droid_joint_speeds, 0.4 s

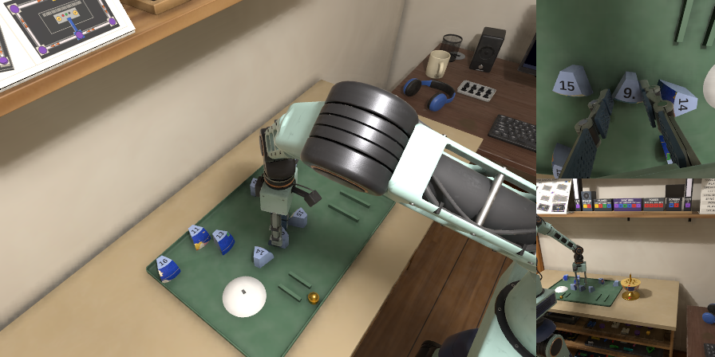R joints -32 59 -46 100 57 47 116, 537 -6 46, 0 0 -100, -38 92 0, 40. Torso joints 430. Base. Camera 198 425 791, 45 -53 -72, -78 -63 -3

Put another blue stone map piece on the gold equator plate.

[-0.02, -0.11, -0.06, 0.03, -0.10, 0.07, -0.05, 0.77, 0.000, 0.000, 0.000, 0.000]
